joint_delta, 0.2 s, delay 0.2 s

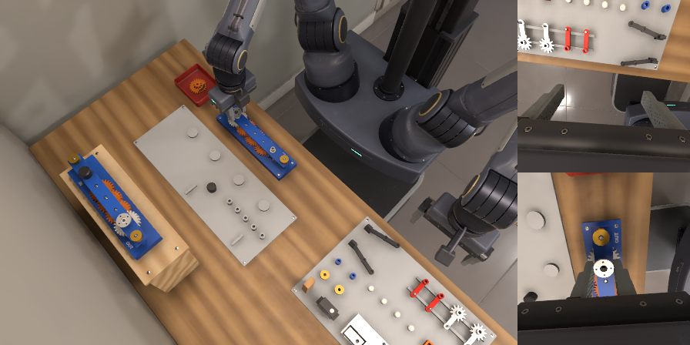R joints -25 11 -16 110 -19 65 111, 386 -201 76, 0 0 -100, -100 4 0, 27. L joints 11 -4 1 98 -20 83 -8, 342 354 170, 0 0 -100, 0 -100 0, 110. Torso joints 380. Base. Camera 723 279 990, -26 -32 -91, -71 70 -4

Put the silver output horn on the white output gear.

R502503499504500493499494
